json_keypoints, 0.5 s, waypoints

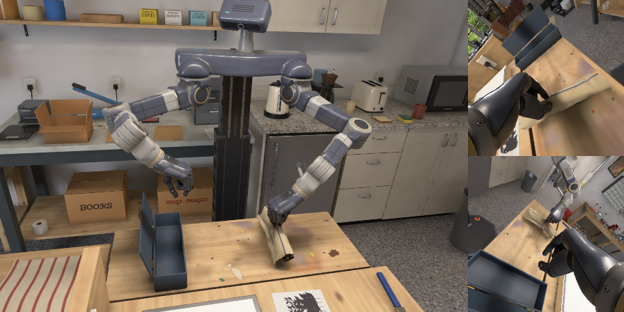R 488 -284 239, 0 8 -100, 0 100 8, 5, tips 15 32 125, 16 61 125, 6 44 74, -10 40 66, -22 39 60. L 497 34 96, 0 -1 -100, 1 100 -1, 0, tips 15 -39 123, 17 -54 124, 6 -45 62, -10 -43 56, -22 -42 51. Base. Camera 1336 -328 777, -87 21 -44, 21 98 5
{"right": {"points": [488.0, -293.5, 358.7, 488.0, -296.3, 238.1, 487.9, -271.2, 240.1], "thumb": [15.0, 32.1, 124.5], "index": [15.7, 61.1, 125.3], "middle": [6.3, 43.5, 74.3], "ring": [-9.7, 40.1, 66.4], "little": [-21.6, 39.2, 59.7]}, "left": {"points": [497.1, 34.6, 216.1, 497.0, 43.6, 96.1, 496.9, 23.6, 96.2], "thumb": [15.4, -39.3, 123.1], "index": [17.0, -54.0, 124.1], "middle": [6.4, -45.2, 62.3], "ring": [-10.2, -42.6, 55.7], "little": [-21.9, -41.5, 51.0]}, "base": [0.0, 0.0, 0.000]}

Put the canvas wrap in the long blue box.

{"right": {"points": [488.0, -303.1, 356.3, 488.0, -305.0, 235.7, 487.8, -279.8, 237.9], "thumb": [14.8, 32.3, 124.6], "index": [15.6, 61.2, 125.3], "middle": [5.8, 43.5, 74.0], "ring": [-9.7, 40.1, 66.6], "little": [-21.0, 38.5, 59.3]}, "left": {"points": [496.6, 26.2, 217.5, 496.6, 36.3, 97.6, 496.4, 16.3, 97.5], "thumb": [16.2, -45.6, 121.1], "index": [17.5, -49.3, 122.6], "middle": [6.4, -44.6, 63.1], "ring": [-10.2, -42.6, 55.8], "little": [-21.4, -41.3, 51.5]}, "base": [0.0, -107.8, -0.001]}
